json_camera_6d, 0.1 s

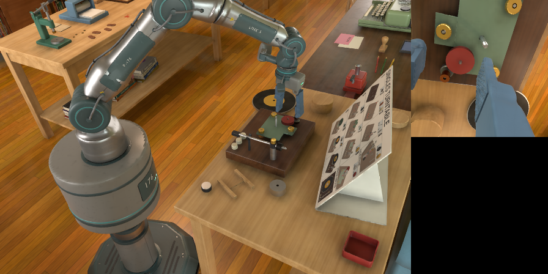R 263 -103 1269, 2 74 68, -80 -40 46, 61. Base. Camera 876, -10 -77 -63
{"arm": {"position": [0.263, -0.103, 1.269], "rotation": [-0.603, 0.548, -0.579, -0.797, -0.396, 0.455], "gripper": 0.061}, "base": [0.000, 0.000, 0.000]}

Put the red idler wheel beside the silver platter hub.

{"arm": {"position": [0.271, -0.094, 1.296], "rotation": [-0.601, 0.556, -0.575, -0.799, -0.397, 0.451], "gripper": 0.054}, "base": [0.000, 0.000, 0.000]}
